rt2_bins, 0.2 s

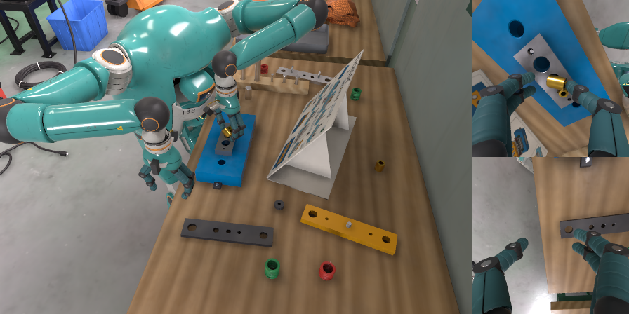R 419 -308 133, 0 0 -100, 82 58 0, 69, tips 0 -44 146, 12 43 146, -12 42 146. L 322 -19 90, 1 1 -100, -100 7 -1, 47, tips 0 33 145, 12 -31 147, -12 -31 146. Base. Camera 929 -547 784, -52 48 -71, 69 73 -1

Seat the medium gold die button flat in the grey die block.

0 128 128 128 128 128 128 115 128 128 128 128 128 128 128 128 128 131 128 127 128 128 128 160 128 128 128 128 128 128 128 128 128 128 128 128
